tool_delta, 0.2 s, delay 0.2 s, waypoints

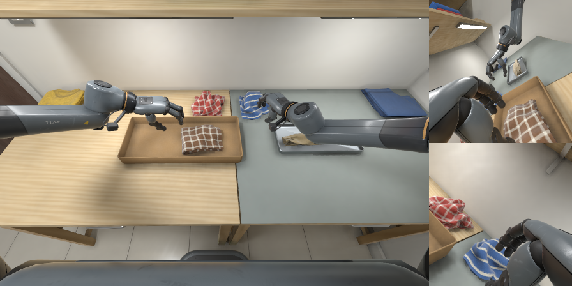R 201 520 524, -11 92 37, -26 -39 88, 50, tips 17 14 124, 27 80 125, 6 80 124, -13 40 66. L -151 480 426, 33 94 9, -91 35 -24, 50, tips 16 -13 123, 27 -80 125, 6 -80 124, -13 -40 66. Base. Head 0 54. Camera 631, 0 81 58, 100 0 0

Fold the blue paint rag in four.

R495517520496495511499t500500500i500500500m500500500r500500499 L499500500500500500501t500499500i500500500m500500500r500500500 B500500501
